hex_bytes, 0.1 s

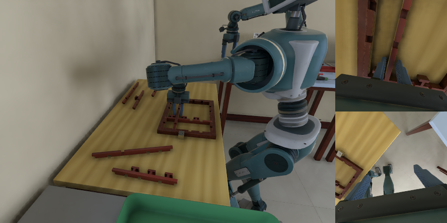R 376 299 1226, 0 100 0, 71 0 70, 110. L 55 529 896, 0 100 0, 99 -1 -17, 26. Base. Camera 548, 0 50 86, 100 0 0

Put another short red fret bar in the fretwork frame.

8008008008008008000007FA804769800800800BCB800800800
